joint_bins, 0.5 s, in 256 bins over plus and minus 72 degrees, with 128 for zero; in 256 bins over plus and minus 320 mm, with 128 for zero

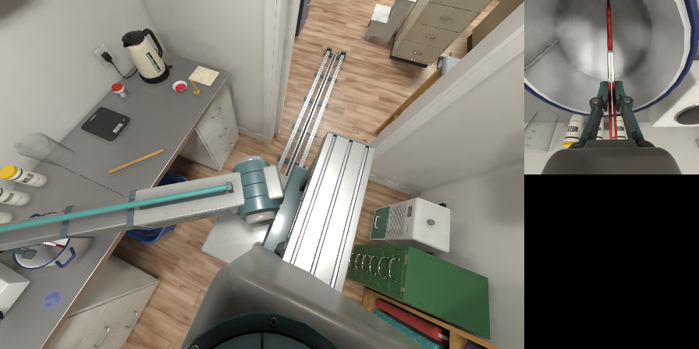R joints -34 88 147 203 -7 -76 32, 775 460 107, 25 2 -97, -6 100 0, 10. Torso joints 711. Base. Camera -22 119 825, 15 -33 -93, -92 -40 0

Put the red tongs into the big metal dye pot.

127 126 127 127 126 132 130 15 128 128 128 128
